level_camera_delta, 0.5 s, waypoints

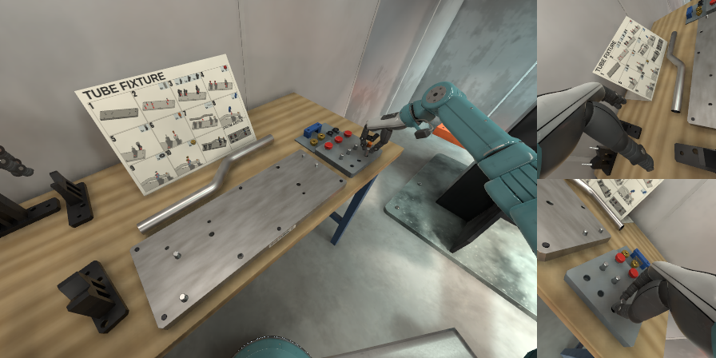R 331 433 523, 0 100 0, -76 0 65, 0, tips 15 36 124, 16 58 125, 7 43 71. L -408 239 175, 0 100 0, 0 0 -100, 96, tips 15 12 123, 21 -106 124, 4 -106 125. Base. Camera 1337, 0 75 67, 100 0 0

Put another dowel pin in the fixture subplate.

R430470430500484500501t501509497i501492497m500500495 L500501499 B500499501
